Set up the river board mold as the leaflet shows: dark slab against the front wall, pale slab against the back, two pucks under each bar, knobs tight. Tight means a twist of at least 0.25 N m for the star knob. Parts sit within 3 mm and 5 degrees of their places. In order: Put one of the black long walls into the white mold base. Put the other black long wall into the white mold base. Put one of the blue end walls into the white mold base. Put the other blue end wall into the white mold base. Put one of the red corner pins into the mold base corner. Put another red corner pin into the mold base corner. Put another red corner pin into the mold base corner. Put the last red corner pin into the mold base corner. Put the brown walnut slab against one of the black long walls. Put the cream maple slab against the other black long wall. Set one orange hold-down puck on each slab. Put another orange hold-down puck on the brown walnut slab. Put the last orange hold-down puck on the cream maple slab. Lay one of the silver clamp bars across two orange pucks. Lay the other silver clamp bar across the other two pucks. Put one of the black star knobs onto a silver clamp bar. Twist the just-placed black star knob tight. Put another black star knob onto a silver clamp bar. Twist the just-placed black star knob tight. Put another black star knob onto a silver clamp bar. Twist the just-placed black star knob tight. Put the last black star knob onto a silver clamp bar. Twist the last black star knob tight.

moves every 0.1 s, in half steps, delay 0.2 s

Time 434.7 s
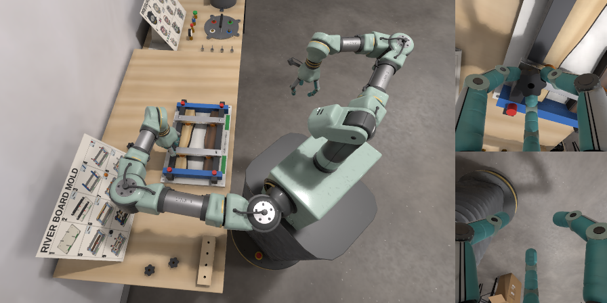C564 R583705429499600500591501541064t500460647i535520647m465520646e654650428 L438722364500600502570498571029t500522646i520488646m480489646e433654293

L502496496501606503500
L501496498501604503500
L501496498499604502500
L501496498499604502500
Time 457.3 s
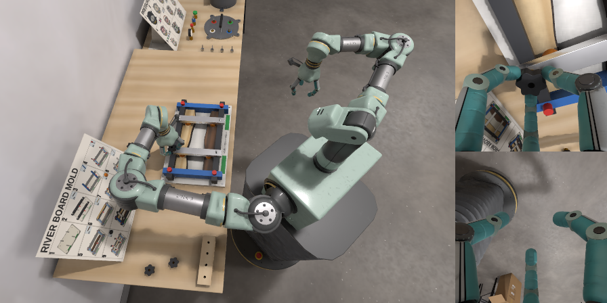C564 R583705429499600500591501541064t500460647i535520647m465520646e654650428 L438723364500600500599500516033t500525647i521488647m479487647e434651294

L501498498500358500500i506496499m494497499
L501498498500358500500t500502500i502499500m498498500
L501498498500358500500
L501498498499360502500
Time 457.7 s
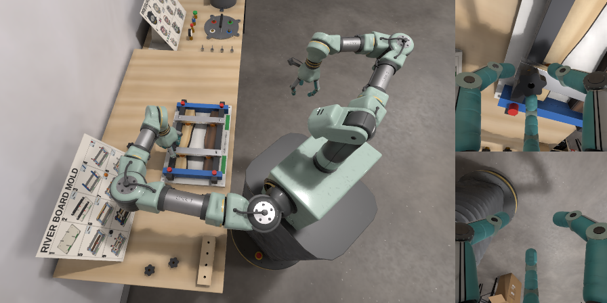C564 R583705429499600500591501541064t500460647i535520647m465520646e654650428 L438723364500600500559500581051t500534646i529483646m471484646e433654294

L501498498499360502500
L501498498499360502500
L502498496500360500500
L502498496500358500500
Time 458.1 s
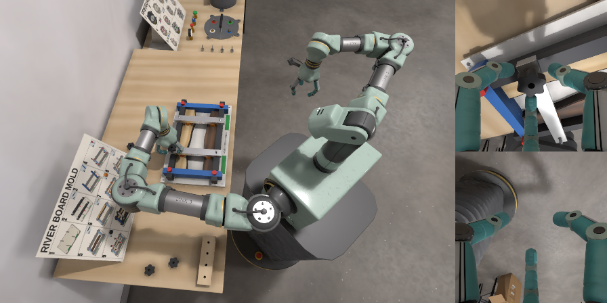C564 R583705429499600500591501541064t500460647i535520647m465520646e654650428 L437723364500600499482501598051t500533647i529484646m471483647e433657294

L502498496500358500500
L502498496500358500500
L501498498502360501500
L499498497500360500500
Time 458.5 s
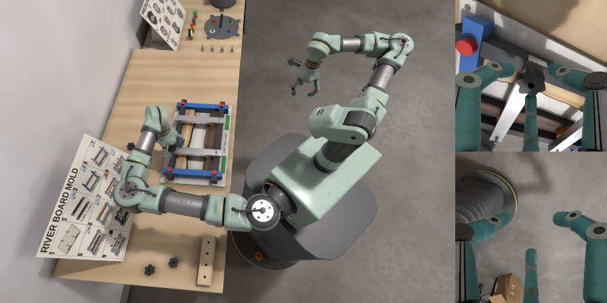C564 R583705429499600500591501541064t500460647i535520647m465520646e654650428 L437723364500600499416501555050t500533647i528484646m471483647e433661293

L501496498500360500500
L501496498500360500500
L501498498500360500500
L501498498500360500500
